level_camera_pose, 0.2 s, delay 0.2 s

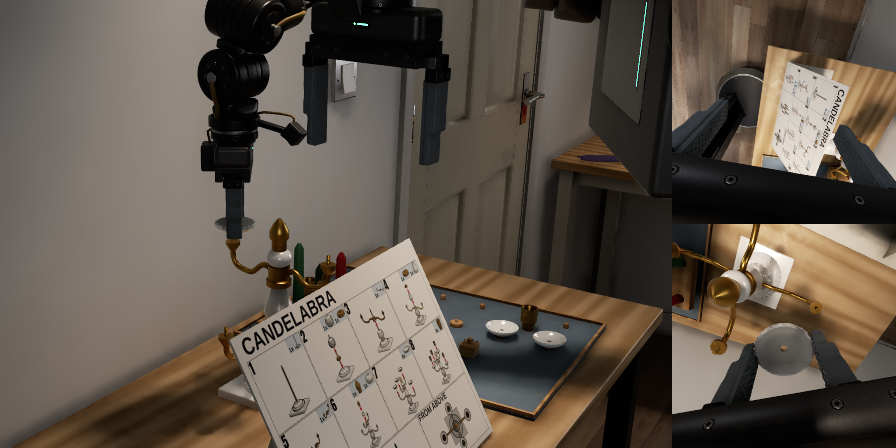R -128 419 1292, 1 100 0, 5 0 -100, 55. L 38 199 871, 0 100 0, -83 0 55, 110. Camera 1507, 1 31 95, 100 -3 0
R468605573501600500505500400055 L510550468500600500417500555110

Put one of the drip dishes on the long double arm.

R463628565500600500505500400043
